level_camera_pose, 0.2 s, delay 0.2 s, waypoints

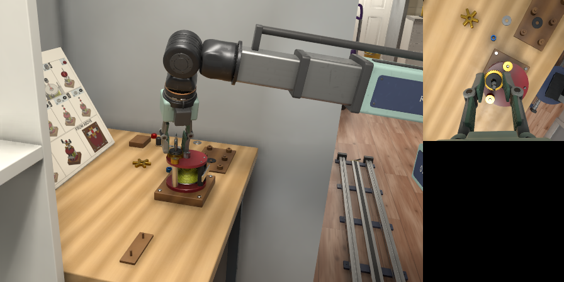R -64 353 874, -8 94 34, 96 -2 27, 32. Base. Camera 466, 2 36 93, 100 -4 0
R484588469492594534596498527032 B500500500

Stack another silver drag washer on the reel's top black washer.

R484579471491594533596499527032 B500499500
